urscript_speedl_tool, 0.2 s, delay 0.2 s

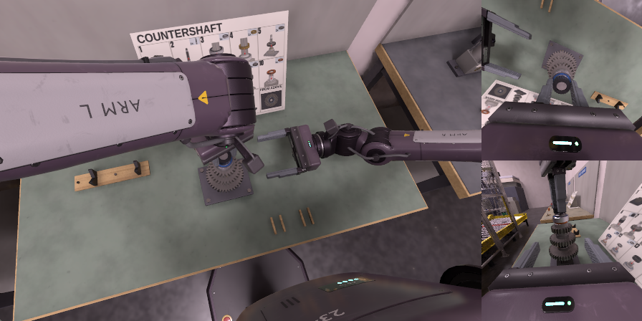R 91 561 222, -98 8 -20, -20 0 98, 90. L -14 502 198, 0 100 1, -85 1 -53, 34. Base. Camera 1577, 4 94 35, 100 -5 0

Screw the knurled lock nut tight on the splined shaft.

speedl(in_tool([0.000, 0.000, 0.000, 0.00, 0.00, 0.00]), a=5) # right
rq_move(45) # right
speedl(in_tool([0.000, -0.001, -0.002, 0.00, 0.00, -0.02]), a=5) # left
rq_move(147) # left
set_base([0.000, 0.000, 0.00])
